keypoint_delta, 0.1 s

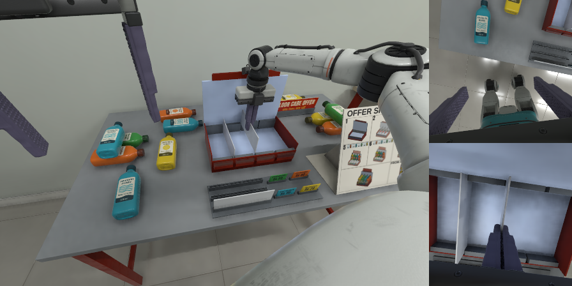R 140 417 544, 0 100 0, 98 0 17, 2. L -151 136 179, 0 100 0, 87 0 50, 128. Base. Head -30 43. Camera 549, 0 68 73, 100 0 0

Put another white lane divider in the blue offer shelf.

R500510500504500501496500499 L500500500 E500500
